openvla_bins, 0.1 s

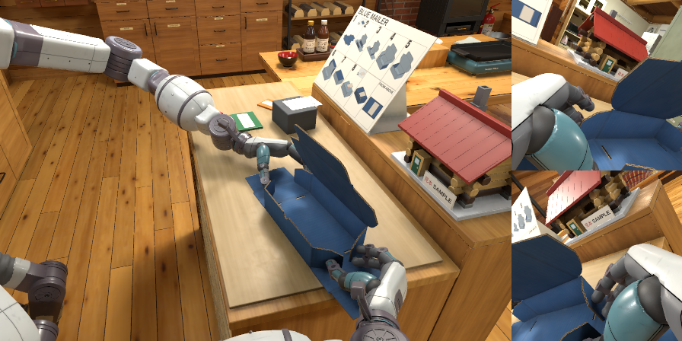R 186 179 731, -39 -17 91, 91 -24 34, 46, tips 21 22 153, 29 95 154, 6 82 154. L 87 29 964, 32 84 -44, -94 31 -10, 100, tips 28 1 155, 31 -137 150, 6 -102 154. Base. Camera 1388, -1 -82 -57

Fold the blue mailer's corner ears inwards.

128 128 129 128 127 128 82 128 129 128 128 127 128 128 128 128 128 128 128 128 128 128 213 128 128 128 128 128 128 128 128 128 128 128 128
